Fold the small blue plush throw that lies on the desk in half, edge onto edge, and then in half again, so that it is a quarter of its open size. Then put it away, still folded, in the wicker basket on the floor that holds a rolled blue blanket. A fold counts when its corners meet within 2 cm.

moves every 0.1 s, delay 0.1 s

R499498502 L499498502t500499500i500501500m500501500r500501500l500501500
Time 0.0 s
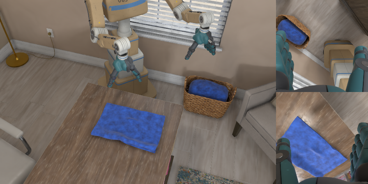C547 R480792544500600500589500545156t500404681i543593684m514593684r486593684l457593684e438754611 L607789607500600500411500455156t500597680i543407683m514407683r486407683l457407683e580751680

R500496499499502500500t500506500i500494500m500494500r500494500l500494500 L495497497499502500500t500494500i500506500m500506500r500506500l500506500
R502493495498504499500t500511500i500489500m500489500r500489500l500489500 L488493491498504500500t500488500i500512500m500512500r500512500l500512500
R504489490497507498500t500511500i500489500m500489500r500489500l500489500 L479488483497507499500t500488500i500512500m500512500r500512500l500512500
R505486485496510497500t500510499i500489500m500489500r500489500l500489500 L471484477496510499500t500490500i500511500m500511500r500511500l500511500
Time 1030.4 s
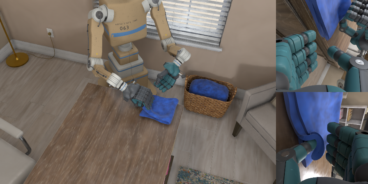C547 R518829526580553472549415480022t500475680i543522683m514522683r486522683l457522683e424820613 L539828569436557448455418464026t500527680i543476683m514476683r486476683l457476683e562822677

R503498512
R503498512500498500500
R503498512500498500500
R503498512500497500500
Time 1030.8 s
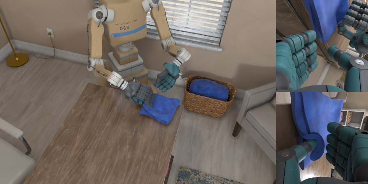C547 R519829531581553474549415482022t500475680i543522683m514522683r486522683l457522683e423821614 L539828569436557448455418464026t500527680i543476683m514476683r486476683l457476683e562822677

R503499512
R503498512500498500500t500500501
R503498513500498500500
R503498512500498500500
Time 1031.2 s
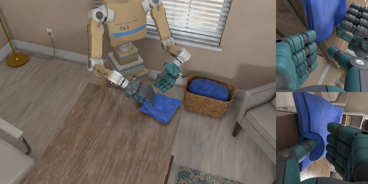C547 R520829536582553477550415483022t500474680i543522683m514522683r486522683l457522683e423823616 L539828569436557448455418464026t500527680i543476683m514476683r486476683l457476683e562822677

R503498511500498500500
R502498507500498500500
Rt500500499
hold
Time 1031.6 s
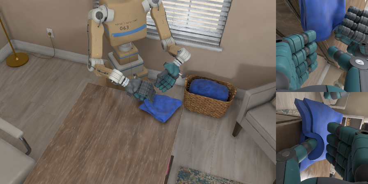C547 R521829539582553479550415484022t500474681i543522683m514522683r486522683l457522683e423824617 L539828569436557448455418464026t500527680i543476683m514476683r486476683l457476683e562822677

hold
R501498502
hold
Rt500504500i500496500m500496500r500496500l500496500
hold
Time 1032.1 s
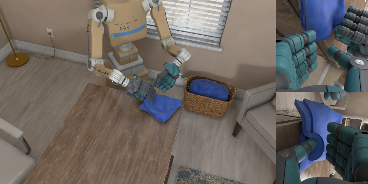C547 R522829539582553479550415484021t500475680i543522683m514522683r486522683l457522683e424824617 L539828569436557448455418464026t500527680i543476683m514476683r486476683l457476683e562822677

R500499501i500496500m500496500r500496500l500496500
Rt500504500i500496500m500496500r500496500l500496500
Rt500504500i500496500m500496500r500496500l500496500
Rt500504500i500496500m500496500r500496500l500496500
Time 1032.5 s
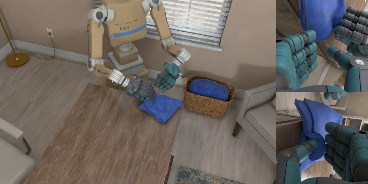C547 R522830539582553479550415484012t500479680i543517683m514517683r486517683l457517683e424824617 L539828569436557448455418464026t500527680i543476683m514476683r486476683l457476683e562822677

Rt500504500i500496500m500496500r500496500l500496500
Rt500504500i500496500m500496500r500496500l500496500
Rt500504500i500496500m500496500r500496500l500496500
Rt500504500i500496500m500496500r500496500l500496500
